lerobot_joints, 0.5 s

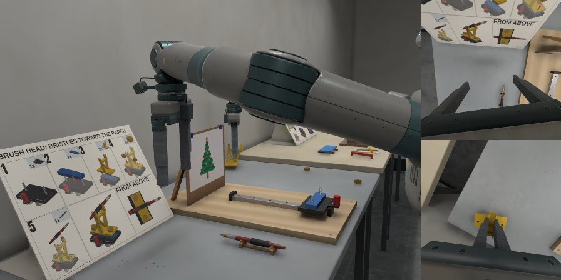R joints 106 46 -110 54 -76 89 -5, 725 -527 875, 0 0 -100, -19 98 0, 15. L joints 112 37 -98 81 107 -99 44, 673 263 988, 0 0 -100, 0 -100 0, 128. Torso joints 541. Base. Camera 335 1059 1214, 30 -94 -18, -95 -30 -3
{"right_j1.pos": 105.8, "right_j2.pos": 46.1, "right_j3.pos": -110.1, "right_j4.pos": 53.7, "right_j5.pos": -76.3, "right_j6.pos": 89.2, "right_j7.pos": -5.2, "right_grip.pos": 12, "left_j1.pos": 112.3, "left_j2.pos": 36.8, "left_j3.pos": -97.7, "left_j4.pos": 80.6, "left_j5.pos": 106.5, "left_j6.pos": -98.5, "left_j7.pos": 43.8, "left_grip.pos": 100, "t1.pos": 541.2, "forward.pos": 0.0, "left.pos": 0.0, "turn_left.pos": 0.0}

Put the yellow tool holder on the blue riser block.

{"right_j1.pos": 113.9, "right_j2.pos": 50.9, "right_j3.pos": -110.0, "right_j4.pos": 81.6, "right_j5.pos": -75.3, "right_j6.pos": 91.0, "right_j7.pos": 0.6, "right_grip.pos": 0, "left_j1.pos": 112.3, "left_j2.pos": 36.8, "left_j3.pos": -97.7, "left_j4.pos": 80.5, "left_j5.pos": 106.5, "left_j6.pos": -98.5, "left_j7.pos": 43.8, "left_grip.pos": 100, "t1.pos": 541.3, "forward.pos": 0.0, "left.pos": 0.0, "turn_left.pos": 0.0}
